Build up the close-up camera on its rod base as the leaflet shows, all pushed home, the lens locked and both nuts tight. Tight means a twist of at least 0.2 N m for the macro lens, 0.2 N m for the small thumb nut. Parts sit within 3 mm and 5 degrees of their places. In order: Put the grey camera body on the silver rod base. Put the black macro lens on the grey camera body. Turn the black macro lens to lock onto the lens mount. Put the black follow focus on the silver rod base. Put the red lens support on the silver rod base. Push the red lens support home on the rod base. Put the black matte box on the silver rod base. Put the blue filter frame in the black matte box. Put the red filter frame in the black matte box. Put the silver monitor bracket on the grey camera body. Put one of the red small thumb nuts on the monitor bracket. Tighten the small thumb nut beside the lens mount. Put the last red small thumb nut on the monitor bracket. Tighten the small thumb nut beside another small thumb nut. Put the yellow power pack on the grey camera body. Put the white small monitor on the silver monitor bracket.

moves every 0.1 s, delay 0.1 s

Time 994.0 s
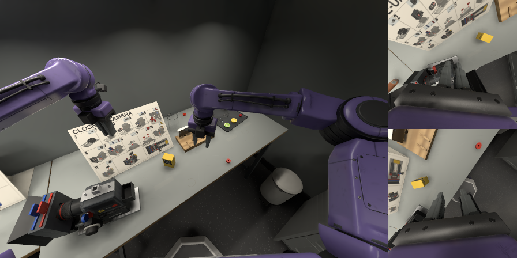C545 R507607337501600501596500473039e584546303 L420591337500600500599500487012e377551267

hold
hold
R509508503500498500510
R521519508500496500500
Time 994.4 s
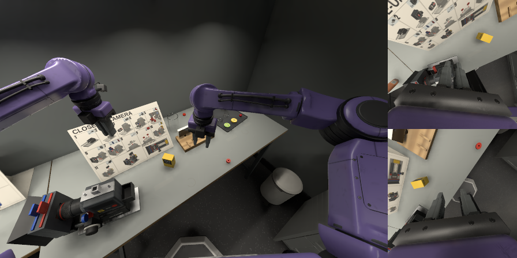C545 R507607337501600501596500473039e584546303 L420591337500600500599500487012e377551267

R536533513500493500500
R546543517500490500500
R551549519499489500500e535537494
R552551519499489500500
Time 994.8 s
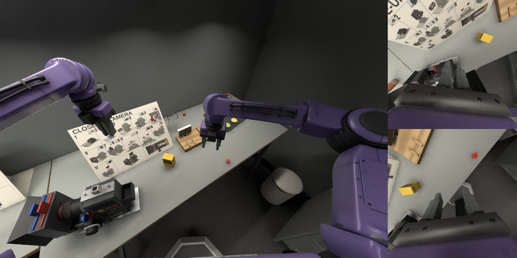C545 R520619342501600501598500482049e592553302 L420591337500600500599500487012e377551266

R551552519500489500500
R550553519500488500500
R547556518500489500500
R543557516500489500500e515532492
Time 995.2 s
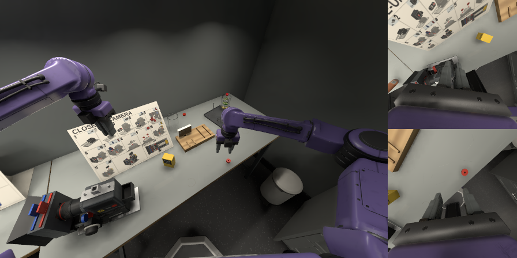C545 R538638349500600500600500497049e603566299 L420591337500600500599500487012e377551267

R532552511501491500500e510529495
R520541507501493500500e505521497
R508524503501496500500e501511499
Re500505500
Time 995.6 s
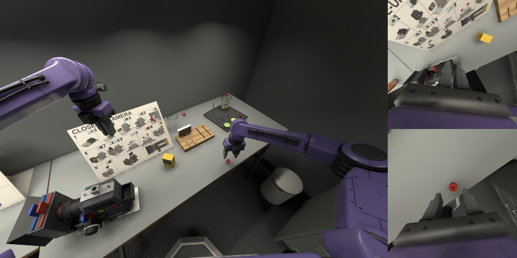C545 R549656353500600500600500507049e606576297 L420591337500600500599500487012e376551266

hold
hold
hold
R501500501
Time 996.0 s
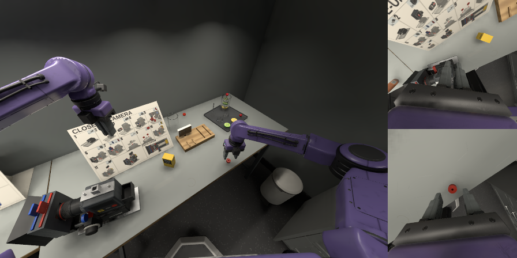C545 R549657353500600500600500508049e607577297 L420591337500600500599500487012e377551267

hold
R500504500
R499512500
R499521500
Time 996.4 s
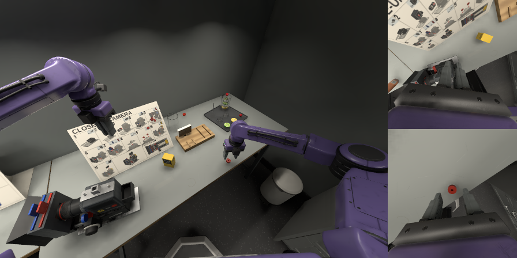C545 R549658353500600500600500508049e607577297 L420591337500600500599500487012e377551267

R500525500
R500524500
R500517500
R500511499
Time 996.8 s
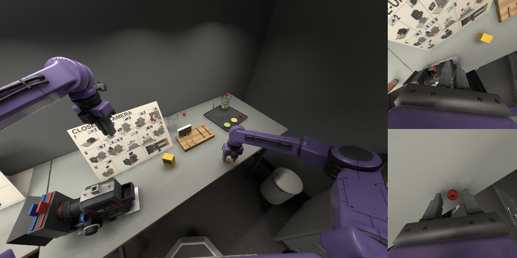C545 R549666353500600500600500508049e605580298 L420591337500600500599500487012e377551266

hold
hold
hold
R500500500500500500460
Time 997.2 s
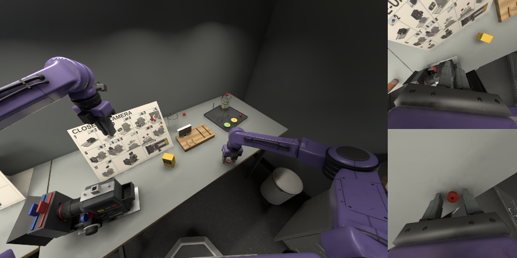C545 R549668353500600500600500508049e605581298 L420591337500600500599500487012e377551267

R500500500500500500460
R500500500500500500465
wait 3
R500490500e502500498
R501479499
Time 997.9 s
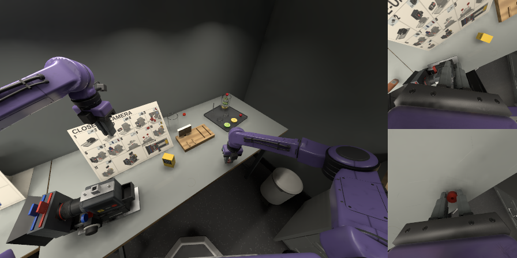C545 R549668353500600500600500508025e605581298 L420591337500600500599500487012e377551267

R503463495
R506453489
R509442479
R513436471e526474473
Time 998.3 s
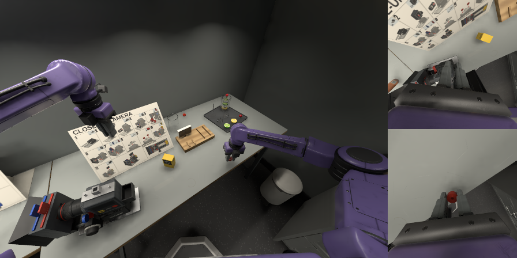C545 R550658351500600501600500508025e608578295 L420592337500600500599500487012e376551266

R516434464e528477467
R518435461e527481464
R519435460e525483463
R519436459
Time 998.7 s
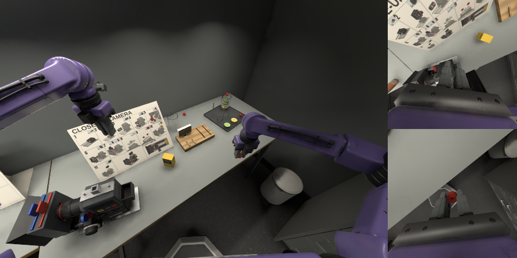C545 R555634340500600502600500508025e618568284 L420590337500600500599500487012e377551267

R519437459
R519439459
R516448465
R512461473
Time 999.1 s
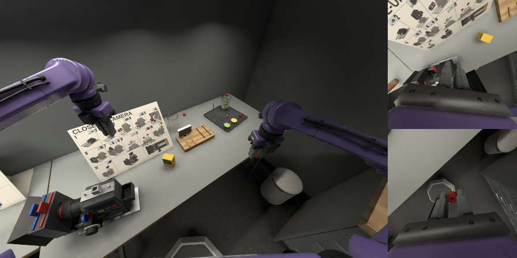C545 R562611326500600501600500508025e626564270 L420591337500600500599500487012e377551267

R507478485
R503490494
hold
hold
